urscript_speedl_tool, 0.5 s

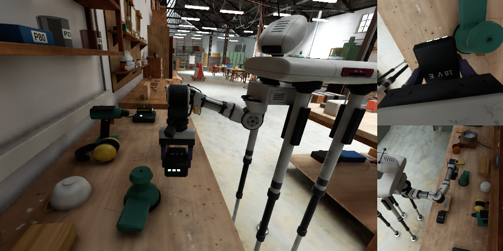R -23 331 484, 1 99 -13, -100 1 -4, 72. Camera 465, 2 37 93, 100 -5 0

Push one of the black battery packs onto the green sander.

speedl(in_tool([0.170, 0.045, 0.048, 0.00, 0.00, 0.09]), a=5)
rq_move(112)
